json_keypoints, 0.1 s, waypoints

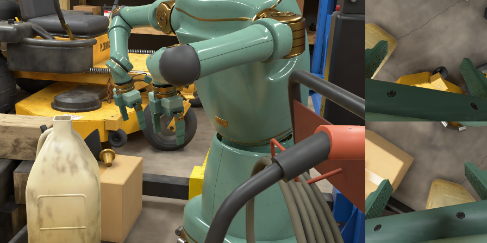R 287 -332 542, -27 0 -96, 0 100 0, 110. L 351 -16 598, -13 0 -99, 0 100 0, 110. Camera 1112 1127 1054, -55 -78 -29, -82 57 4
{"right": {"points": [318.8, -331.7, 657.3, 286.8, -397.0, 541.8, 286.5, -267.0, 541.6]}, "left": {"points": [365.9, -15.8, 716.6, 350.6, 48.9, 597.4, 350.9, -81.1, 597.7]}}

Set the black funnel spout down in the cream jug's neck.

{"right": {"points": [317.4, -333.4, 657.3, 286.7, -398.5, 541.3, 286.4, -268.5, 541.3]}, "left": {"points": [366.0, -15.6, 716.4, 350.6, 49.0, 597.2, 350.9, -81.0, 597.5]}}
